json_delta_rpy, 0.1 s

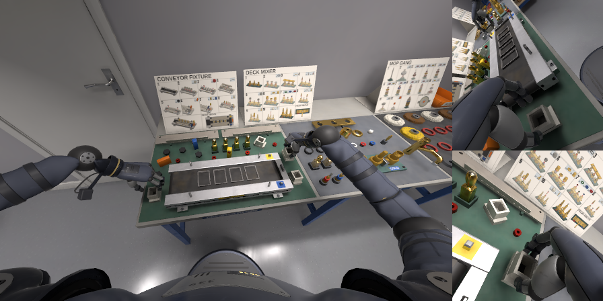R 569 -291 71, 0 1 -100, 100 6 0, 36, tips 15 20 124, 23 71 125, 6 72 125, -10 40 60, -21 40 54. L 387 289 69, 0 0 -100, -19 98 0, 50, tips 15 -14 125, 24 -79 125, 6 -79 125, -10 -40 66, -21 -39 60. Base. Head 0 50. Camera 127 0 602, 64 0 -77, 0 -100 0

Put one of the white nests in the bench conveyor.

{"right": {"position": {"x": -5.8, "y": 10.2, "z": 18.8}, "rotation": {"roll": 0.0, "pitch": 0.0, "yaw": 0.2}, "grip": 0.22, "ring": {"ring_x": 0.1, "ring_y": 0.5, "ring_z": -1.3}}}
